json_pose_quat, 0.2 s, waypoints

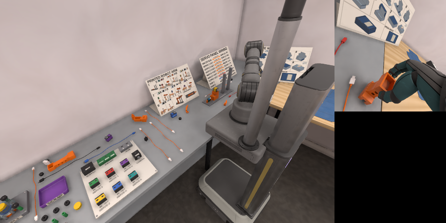R 222 -530 99, 0 0 -100, -50 -86 0, 36, tips 12 15 104, 20 63 105, 6 63 105. Base. Camera -232 697 785, 65 -43 -62, -62 -78 -11
{"arm": {"position": [0.222, -0.530, 0.099], "rotation": [0.000, 0.966, -0.260, 0.000], "gripper": 0.036, "thumb": [0.012, 0.015, 0.104], "index": [0.020, 0.063, 0.105], "middle": [0.006, 0.063, 0.105]}, "base": [0.000, 0.000, 0.000]}

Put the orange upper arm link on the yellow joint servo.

{"arm": {"position": [0.223, -0.529, 0.114], "rotation": [0.000, 0.968, -0.251, 0.000], "gripper": 0.021, "thumb": [0.014, 0.035, 0.099], "index": [0.019, 0.051, 0.103], "middle": [0.005, 0.053, 0.102]}}
